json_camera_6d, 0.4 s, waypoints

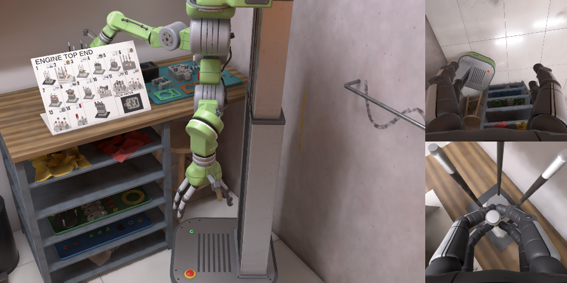R -563 -348 2091, -63 63 46, 7 -54 84, 0, tips 18 -6 146, 18 6 146, -18 11 147, -18 -12 147. L -26 176 1310, -3 84 54, -92 19 -34, 126, tips 18 74 147, 18 -74 147, -18 -74 147, -18 74 147. Base. Camera 1782, 2 -84 -54
{"right": {"position": [-0.563, -0.348, 2.091], "rotation": [-0.771, -0.565, -0.295, 0.073, -0.538, 0.840], "gripper": 0.000, "thumb": [0.018, -0.006, 0.146], "index": [0.018, 0.006, 0.146], "middle": [-0.018, 0.011, 0.147], "ring": [-0.018, -0.012, 0.147]}, "left": {"position": [-0.026, 0.176, 1.310], "rotation": [0.384, 0.509, -0.770, -0.923, 0.188, -0.336], "gripper": 0.126, "thumb": [0.018, 0.074, 0.147], "index": [0.018, -0.074, 0.147], "middle": [-0.018, -0.074, 0.147], "ring": [-0.018, 0.074, 0.147]}, "base": [0.000, 0.000, 0.000]}

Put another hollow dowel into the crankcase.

{"right": {"position": [-0.563, -0.333, 2.100], "rotation": [-0.774, -0.562, -0.292, 0.075, -0.540, 0.838], "gripper": 0.000, "thumb": [0.018, -0.001, 0.144], "index": [0.018, -0.001, 0.143], "middle": [-0.018, 0.003, 0.144], "ring": [-0.018, -0.005, 0.144]}, "left": {"position": [-0.026, 0.176, 1.310], "rotation": [0.384, 0.510, -0.770, -0.923, 0.188, -0.336], "gripper": 0.126, "thumb": [0.018, 0.074, 0.147], "index": [0.018, -0.074, 0.147], "middle": [-0.018, -0.074, 0.147], "ring": [-0.018, 0.074, 0.147]}, "base": [0.000, 0.000, 0.000]}
